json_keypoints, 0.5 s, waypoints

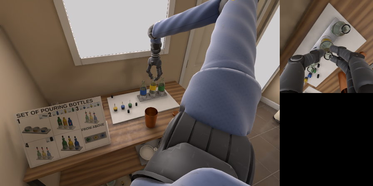R 491 -891 204, 0 0 -100, -100 3 0, 14, tips 0 -17 176, 15 19 178, -15 19 177. Base. Head -57 36. Camera 101 -84 703, 44 -67 -59, -84 -54 0
{"arm": {"points": [491.2, -891.6, 324.3, 507.7, -891.5, 204.3, 474.1, -890.6, 204.4], "thumb": [0.0, -17.2, 176.3], "index": [15.2, 18.6, 178.1], "middle": [-15.2, 19.3, 177.3]}, "base": [0.0, 0.0, 0.000], "head": [-0.995, 0.630]}

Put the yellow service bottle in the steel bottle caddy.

{"arm": {"points": [491.7, -890.8, 319.6, 500.3, -893.2, 199.5, 481.0, -887.1, 199.7], "thumb": [0.0, -8.0, 172.5], "index": [15.2, 10.3, 175.2], "middle": [-15.2, 14.2, 175.8]}, "head": [-0.992, 0.629]}
